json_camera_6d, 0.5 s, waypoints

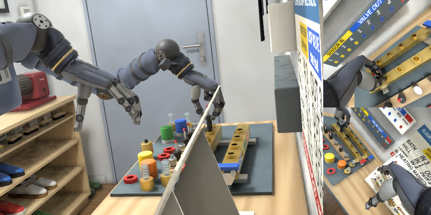R -111 29 818, 14 97 21, 99 -15 5, 96, tips 15 -12 123, 21 106 124, 4 106 125, -13 107 122, -28 104 102. L 137 22 1174, 13 97 21, -95 6 32, 14, tips 15 -31 124, 23 -60 125, 6 -59 125, -10 -43 56, -22 -42 51. Base. Camera 399, -14 -97 -21
{"right": {"position": [-0.111, 0.029, 0.818], "rotation": [-0.081, -0.200, 0.976, 0.987, -0.151, 0.051], "gripper": 0.096, "thumb": [0.015, -0.012, 0.123], "index": [0.021, 0.106, 0.124], "middle": [0.004, 0.106, 0.125], "ring": [-0.013, 0.107, 0.122], "little": [-0.028, 0.104, 0.102]}, "left": {"position": [0.137, 0.022, 1.174], "rotation": [-0.295, 0.243, -0.924, -0.947, 0.057, 0.317], "gripper": 0.014, "thumb": [0.015, -0.031, 0.124], "index": [0.023, -0.060, 0.125], "middle": [0.006, -0.059, 0.125], "ring": [-0.010, -0.043, 0.056], "little": [-0.022, -0.042, 0.051]}, "base": [0.000, 0.000, 0.000]}

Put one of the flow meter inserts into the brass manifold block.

{"right": {"position": [-0.110, 0.028, 0.819], "rotation": [-0.080, -0.200, 0.976, 0.988, -0.147, 0.051], "gripper": 0.096, "thumb": [0.015, -0.012, 0.123], "index": [0.021, 0.106, 0.124], "middle": [0.004, 0.106, 0.125], "ring": [-0.013, 0.107, 0.122], "little": [-0.028, 0.104, 0.102]}, "left": {"position": [0.138, 0.033, 1.175], "rotation": [-0.294, 0.245, -0.924, -0.947, 0.055, 0.316], "gripper": 0.000, "thumb": [0.016, -0.040, 0.121], "index": [0.023, -0.056, 0.123], "middle": [0.006, -0.054, 0.123], "ring": [-0.010, -0.042, 0.056], "little": [-0.021, -0.041, 0.052]}, "base": [0.000, 0.000, 0.000]}
